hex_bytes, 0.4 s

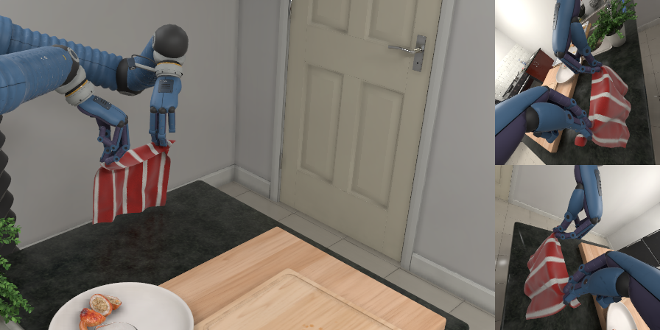R -293 658 1362, -4 100 0, 100 4 -2, 0, tips 14 31 144, 23 42 142, 6 42 142, -9 36 58. L -185 659 1464, 0 100 3, 1 -3 100, 0, tips 14 -30 144, 24 -43 142, 6 -43 143, -10 -36 58. Camera 1777, 1 44 90, 100 -3 0

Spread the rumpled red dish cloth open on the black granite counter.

601A26A7E7E98197FCFFF8008008008008008008008008008008008006025E6A7F7EA80C81BFF0800800800800800800800800800800800800
